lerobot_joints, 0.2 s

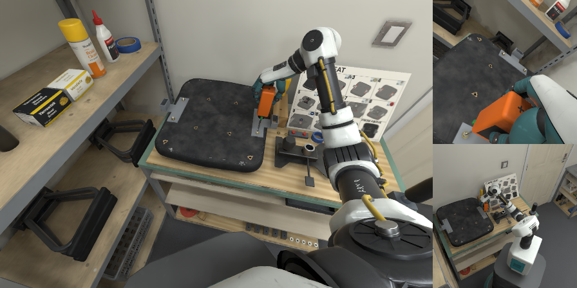R joints 40 44 94 75 -103 -37, 507 -375 273, 3 1 -100, 58 81 3, 36, tips 16 20 124, 25 71 126, 6 71 125, -10 43 55, -22 42 51. Torso joints 381. Base. Head -20 50. Camera 73 -32 677, 59 -22 -78, -34 -94 0
{"j1.pos": 39.7, "j2.pos": 43.6, "j3.pos": 94.5, "j4.pos": 75.2, "j5.pos": -102.7, "j6.pos": -36.9, "grip.pos": 37, "thumb_x.pos": 15.9, "thumb_y.pos": 19.8, "thumb_z.pos": 124.2, "index_x.pos": 24.5, "index_y.pos": 70.5, "index_z.pos": 125.5, "middle_x.pos": 5.7, "middle_y.pos": 70.7, "middle_z.pos": 125.4, "ring_x.pos": -10.3, "ring_y.pos": 43.0, "ring_z.pos": 55.5, "little_x.pos": -22.0, "little_y.pos": 42.2, "little_z.pos": 50.7, "t1.pos": 380.8, "forward.pos": 0.0, "left.pos": 0.0, "turn_left.pos": 0.0, "pan.pos": -19.9, "tilt.pos": 50.0}

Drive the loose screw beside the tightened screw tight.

{"j1.pos": 39.8, "j2.pos": 43.6, "j3.pos": 94.5, "j4.pos": 75.2, "j5.pos": -102.8, "j6.pos": -36.8, "grip.pos": 22, "thumb_x.pos": 18.7, "thumb_y.pos": 54.5, "thumb_z.pos": 112.3, "index_x.pos": 22.4, "index_y.pos": 53.5, "index_z.pos": 121.3, "middle_x.pos": 5.4, "middle_y.pos": 52.7, "middle_z.pos": 118.4, "ring_x.pos": -10.6, "ring_y.pos": 42.4, "ring_z.pos": 56.0, "little_x.pos": -21.5, "little_y.pos": 42.1, "little_z.pos": 50.8, "t1.pos": 380.8, "forward.pos": -0.1, "left.pos": -0.1, "turn_left.pos": 0.0, "pan.pos": -19.9, "tilt.pos": 50.0}
